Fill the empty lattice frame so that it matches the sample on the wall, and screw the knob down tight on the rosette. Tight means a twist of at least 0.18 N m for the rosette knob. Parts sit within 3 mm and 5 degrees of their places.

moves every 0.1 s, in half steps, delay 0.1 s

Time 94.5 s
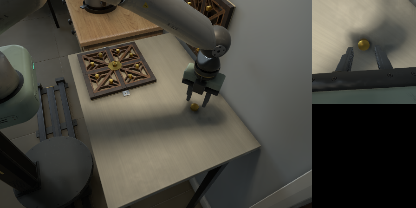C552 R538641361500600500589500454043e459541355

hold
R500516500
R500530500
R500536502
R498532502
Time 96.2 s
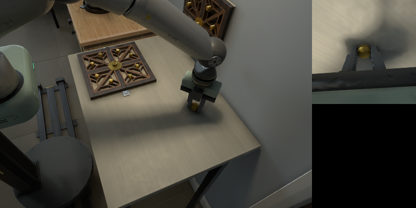C552 R538649361500600500589500454027e461544355

R469462522500484500500
R449472534500474500500
R434478541500468500500
R429482546500466500500
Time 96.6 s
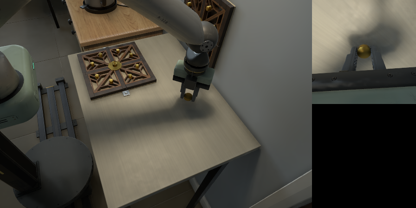C552 R530641367500600500595500467027e455536356

R427486548500466502500
R427490548500466502500
R427492548500466500500
R427492548500466500500
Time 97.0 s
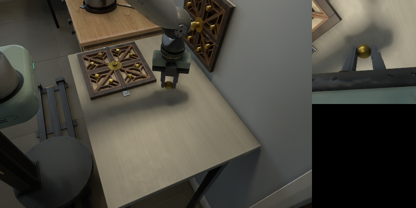C552 R514638377500600500600500493027e446525358

R427492546500466502500
R427494548500468502500
R427496548500468500500
R427496548500466500500
